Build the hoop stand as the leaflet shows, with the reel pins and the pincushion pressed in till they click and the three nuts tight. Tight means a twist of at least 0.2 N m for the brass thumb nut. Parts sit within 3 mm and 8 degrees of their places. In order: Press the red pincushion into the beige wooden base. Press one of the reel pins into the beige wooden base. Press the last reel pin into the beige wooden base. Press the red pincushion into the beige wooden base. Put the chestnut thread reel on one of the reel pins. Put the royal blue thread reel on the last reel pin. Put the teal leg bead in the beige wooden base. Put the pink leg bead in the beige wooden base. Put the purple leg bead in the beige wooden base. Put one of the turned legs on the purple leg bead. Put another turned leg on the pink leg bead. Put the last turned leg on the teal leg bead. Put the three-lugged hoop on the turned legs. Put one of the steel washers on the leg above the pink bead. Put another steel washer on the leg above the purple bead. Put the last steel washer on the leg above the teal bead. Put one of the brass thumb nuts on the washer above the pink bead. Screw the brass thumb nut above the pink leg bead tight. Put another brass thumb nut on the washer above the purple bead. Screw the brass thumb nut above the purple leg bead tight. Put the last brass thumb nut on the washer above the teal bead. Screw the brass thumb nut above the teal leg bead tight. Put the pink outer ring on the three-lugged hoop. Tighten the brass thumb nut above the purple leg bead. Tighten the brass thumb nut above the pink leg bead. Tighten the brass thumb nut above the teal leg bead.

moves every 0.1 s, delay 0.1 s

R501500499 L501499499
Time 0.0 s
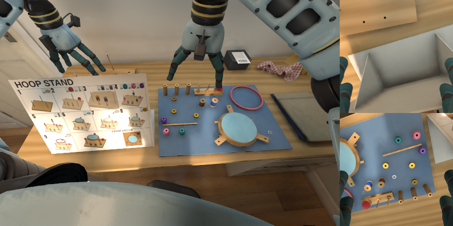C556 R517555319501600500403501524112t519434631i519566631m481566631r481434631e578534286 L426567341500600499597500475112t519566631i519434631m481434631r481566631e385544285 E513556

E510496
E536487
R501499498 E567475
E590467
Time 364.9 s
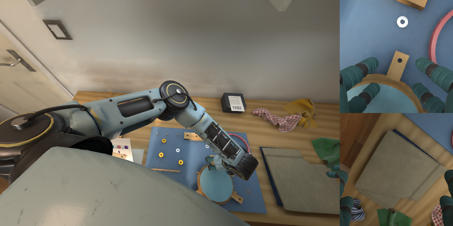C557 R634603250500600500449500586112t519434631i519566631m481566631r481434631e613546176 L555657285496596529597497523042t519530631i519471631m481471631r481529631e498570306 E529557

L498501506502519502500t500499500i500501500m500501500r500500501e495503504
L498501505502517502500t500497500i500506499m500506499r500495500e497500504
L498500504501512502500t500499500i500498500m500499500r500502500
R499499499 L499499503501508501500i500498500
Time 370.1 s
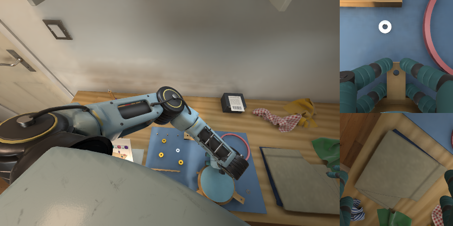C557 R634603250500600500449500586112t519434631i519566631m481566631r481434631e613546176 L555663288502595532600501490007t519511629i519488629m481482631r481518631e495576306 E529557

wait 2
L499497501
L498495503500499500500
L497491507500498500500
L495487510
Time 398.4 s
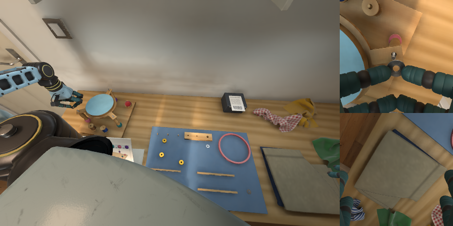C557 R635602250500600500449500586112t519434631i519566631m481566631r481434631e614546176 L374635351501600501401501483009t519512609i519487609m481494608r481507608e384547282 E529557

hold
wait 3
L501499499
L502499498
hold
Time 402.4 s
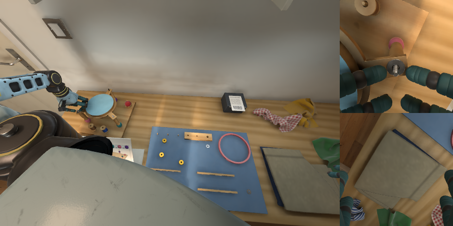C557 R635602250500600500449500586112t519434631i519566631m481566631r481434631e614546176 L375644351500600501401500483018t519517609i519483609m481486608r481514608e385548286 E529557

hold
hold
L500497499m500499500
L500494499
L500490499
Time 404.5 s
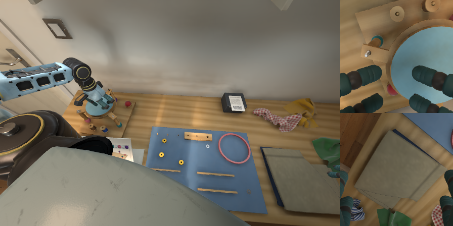C557 R635602250500600500449500586112t519434631i519566631m481566631r481434631e614546176 L418628346500600501412499548029t519523609i519478610m481477609r481522609e383546282 E529557

L544502492500522499500
L544503491500522499500
L543503489500522500500
L543504488500522500500
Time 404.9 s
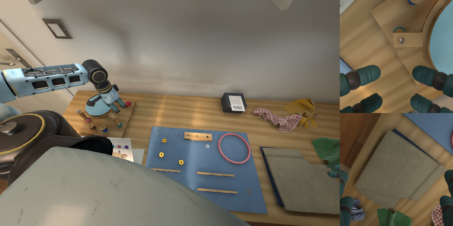C557 R635602250500600500449500586112t519434631i519566631m481566631r481434631e614546176 L435629343500600501429499570031t519523609i519476610m481477609r481524609e386546289 E529557

L543504488500522499500
L544504488499522499500
L543505488499522499500
L543506487500522500500
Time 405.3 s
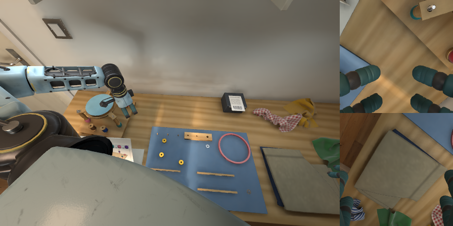C557 R635602250500600500449500586112t519434631i519566631m481566631r481434631e614546176 L451631339500600500451500587031t519523609i519476610m481477609r481524609e390548298 E529557

L544506486500522499500e522504531
L544505486500522499500e525503532
L543504487500522499500
L542504488500522500500
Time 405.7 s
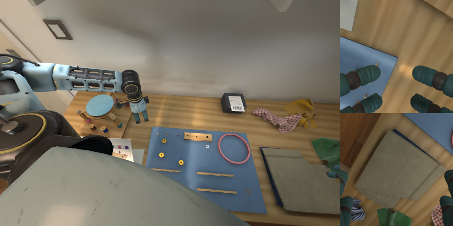C557 R635603250500600500449500586112t519434631i519566631m481566631r481434631e614546176 L467634334500600500477500597031t519523609i519476610m481477609r481524609e398550309 E529557

L542505488500522500500
L543506488500522499500
L542506488500522499500
L542506488500522499500
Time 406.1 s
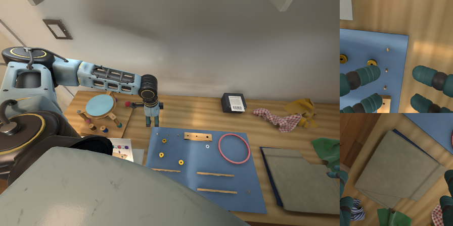C557 R635603250500600500449500586112t519434631i519566631m481566631r481434631e614546175 L483636330500600500505500600031t519523609i519476610m481477609r481524609e410553320 E529557

L542506488500522499500
L543509486500522499500
L544512484500522499500e547508516
L545514481500522499500
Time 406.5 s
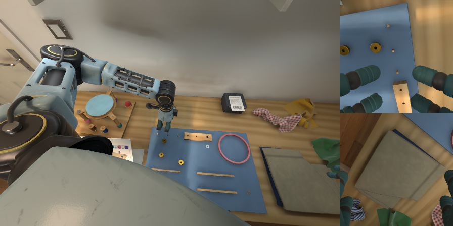C557 R635603250500600500449500586112t519434631i519566631m481566631r481434631e614546175 L499639325500600499532501595031t519523609i519476610m481477609r481524609e424556328 E529557

L546515480501522499500
L546517480501522499500
L546518480500522499500
L546519480500522499500
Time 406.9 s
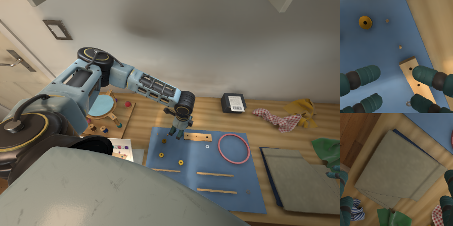C557 R634604250500600500449500586112t519434631i519566631m481566631r481434631e614546175 L515645318500600500557500582031t519523609i519476610m481477609r481524609e443561331 E529557

L546519480500522499500
L546519480500522499500
L545519480500522499500e549512486
L543519479500522498500e548512483
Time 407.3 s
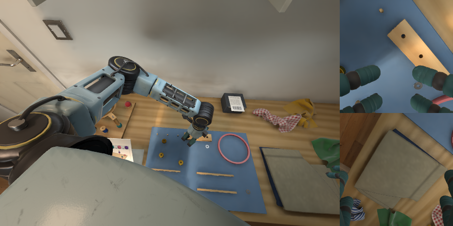C557 R634604250500600500449500586112t519434631i519566631m481566631r481434631e613546175 L533652310499600499577501563031t519523609i519476610m481477609r481524609e462566329 E529557

L541518480501521498500
L537519482501520498500
L530519486501518499500
L522519491500516499500
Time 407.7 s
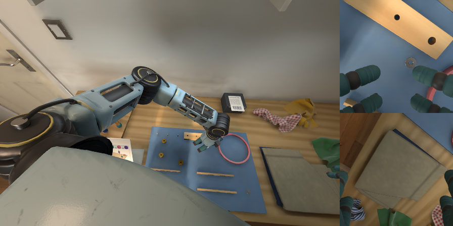C557 R634603250500600500449500586112t519434631i519566631m481566631r481434631e613546175 L547659303499600499591501541031t519523609i519476610m481477609r481524609e478570322 E529557

L513517494500512499500
L506513498500508499500
L502509499501505499500
hold
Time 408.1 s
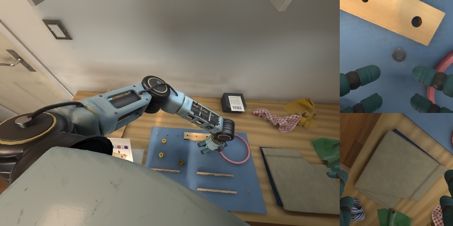C557 R634603250500600500449500586112t519434631i519566631m481566631r481434631e613546176 L553665301499600499596501527031t519523609i519476610m481477609r481524609e485574316 E529557

hold
hold
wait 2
L498500501
L497500501
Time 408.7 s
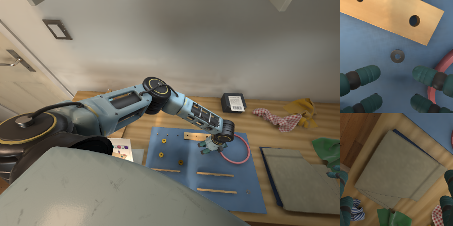C557 R634603250500600500449500586112t519434631i519566631m481566631r481434631e613546176 L553666301500600499597500526031t519523609i519476610m481477609r481524609e485575315 E529557

hold
hold
hold
L500503499
L501507499
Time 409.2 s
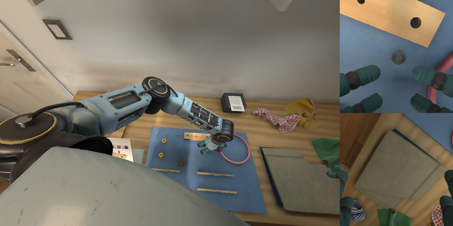C557 R634603250500600500449500586112t519434631i519566631m481566631r481434631e613546176 L552666301500600499597500526031t519523609i519476610m481477609r481524609e485575316 E529557

L501511498
L500513499
L499513499
L499512499
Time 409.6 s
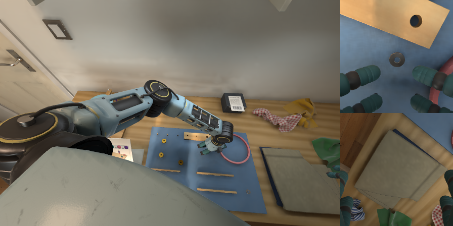C557 R634603250500600500449500586112t519434631i519566631m481566631r481434631e613546176 L553669301500600499597500526031t519523609i519476610m481477609r481524609e486577313 E529557

L500509500
L500507499
hold
hold
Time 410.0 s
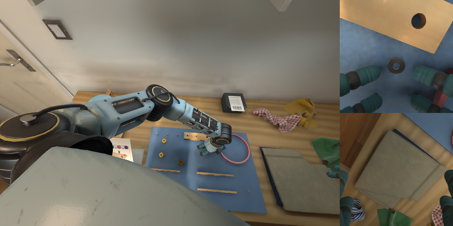C557 R634603250500600500449500586112t519434631i519566631m481566631r481434631e613546176 L553673301500600499597500526031t519523609i519476610m481477609r481524609e487579311 E529557

hold
L498501501
L498503502
L498503501
L498502500
